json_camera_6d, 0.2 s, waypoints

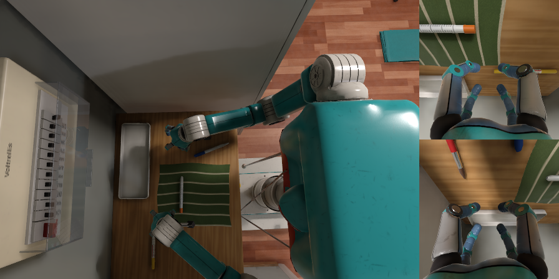R -131 2 1027, -42 17 89, -64 64 -42, 46, tips 0 -30 124, 30 0 123, 0 30 123, -30 0 123. L -173 297 1005, -25 16 95, 69 72 6, 46, tips 0 30 123, 30 0 123, 0 -30 123, -30 0 123. Base. Camera 1111, 0 -18 -98
{"right": {"position": [-0.131, 0.002, 1.027], "rotation": [0.644, 0.747, 0.167, -0.637, 0.644, -0.425], "gripper": 0.046, "thumb": [0.000, -0.030, 0.124], "index": [0.030, 0.000, 0.123], "middle": [0.000, 0.030, 0.123], "ring": [-0.030, 0.000, 0.123]}, "left": {"position": [-0.173, 0.297, 1.005], "rotation": [0.683, -0.670, 0.291, 0.687, 0.725, 0.058], "gripper": 0.046, "thumb": [0.000, 0.030, 0.123], "index": [0.030, 0.000, 0.123], "middle": [0.000, -0.030, 0.123], "ring": [-0.030, 0.000, 0.123]}, "base": [0.000, 0.000, 0.000]}

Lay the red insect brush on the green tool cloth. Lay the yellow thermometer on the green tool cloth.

{"right": {"position": [-0.130, 0.002, 1.027], "rotation": [0.644, 0.747, 0.167, -0.637, 0.644, -0.425], "gripper": 0.046, "thumb": [0.000, -0.030, 0.124], "index": [0.030, 0.000, 0.123], "middle": [0.000, 0.030, 0.123], "ring": [-0.030, 0.000, 0.123]}, "left": {"position": [-0.206, 0.349, 0.995], "rotation": [0.692, -0.691, 0.207, 0.712, 0.701, -0.041], "gripper": 0.046, "thumb": [0.000, 0.029, 0.123], "index": [0.030, 0.000, 0.123], "middle": [0.000, -0.029, 0.123], "ring": [-0.029, 0.000, 0.123]}, "base": [0.000, 0.000, 0.000]}
